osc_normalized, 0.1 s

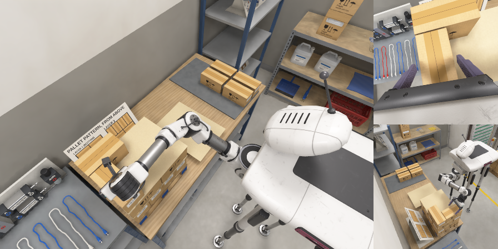R 631 429 1295, 58 -1 -82, -2 -100 0, 100. Base. Camera 243 481 2081, 34 -45 -83, -80 -60 0

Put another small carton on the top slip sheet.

[0.009, -0.062, 0.024, 0.000, 0.000, 0.000, -0.82, 0.000, 0.000, 0.000]
